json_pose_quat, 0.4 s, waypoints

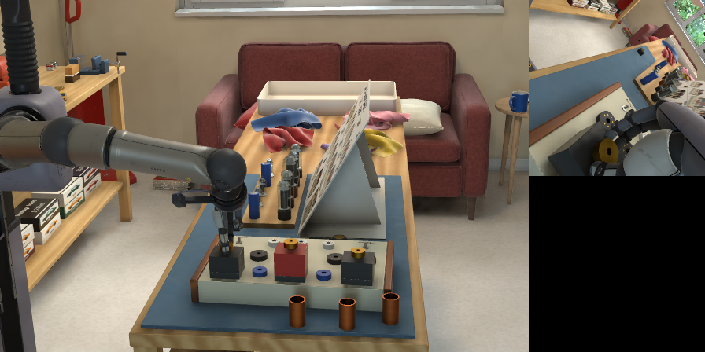R 535 -299 113, 1 0 -100, -13 99 0, 23, tips 13 22 105, 20 57 106, 5 57 106, -8 34 55. Base. Camera 799 -1707 718, -13 94 -31, 99 12 -3
{"arm": {"position": [0.535, -0.299, 0.113], "rotation": [0.003, -0.063, 0.998, 0.002], "gripper": 0.023, "thumb": [0.013, 0.022, 0.105], "index": [0.020, 0.057, 0.106], "middle": [0.005, 0.057, 0.106], "ring": [-0.008, 0.034, 0.055]}, "base": [0.000, 0.000, 0.000]}

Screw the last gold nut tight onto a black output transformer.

{"arm": {"rotation": [0.006, 0.358, 0.934, -0.002], "gripper": 0.003, "thumb": [0.016, 0.050, 0.093], "index": [0.018, 0.043, 0.101], "middle": [0.004, 0.044, 0.100], "ring": [-0.008, 0.034, 0.052]}, "base": [-0.001, 0.001, 0.000]}
